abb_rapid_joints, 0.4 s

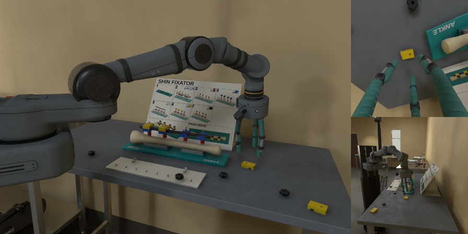R joints 7 -9 68 42 -15 73 -82, 767 23 916, 14 9 -99, -87 48 -8, 69. Torso joints 800. Base. Camera 109 -679 1273, 43 87 -26, 90 -44 2
MoveAbsJ [6.9,-8.7,67.7,42.0,-15.1,73.4,-82.1], vmax, fine, tool0;
g_MoveTo 68.5;
Set_torso [799.6];
Set_base [0.0,0.0,0.0];

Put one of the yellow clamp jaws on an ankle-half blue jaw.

MoveAbsJ [6.9,-8.7,68.6,41.8,-14.7,72.2,-81.7], vmax, fine, tool0;
